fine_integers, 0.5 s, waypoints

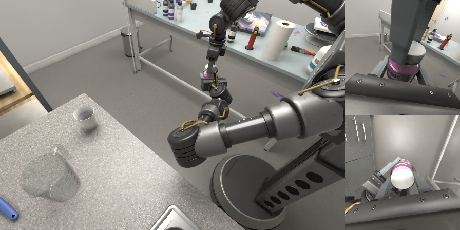R 502 79 142, 0 0 -100, 34 -94 0, 56. L 508 72 86, 69 -68 -26, -70 -71 0, 67. Camera 178 752 652, 40 -50 -77, -75 -66 3
50228,7863,14244,30926,5387,-73,5581,50810,7229,8553,20236,-8288,15484,6667

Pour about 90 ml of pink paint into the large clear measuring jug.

50105,7884,14443,30069,9141,10,4981,50725,7251,8679,20222,-8283,15500,5863
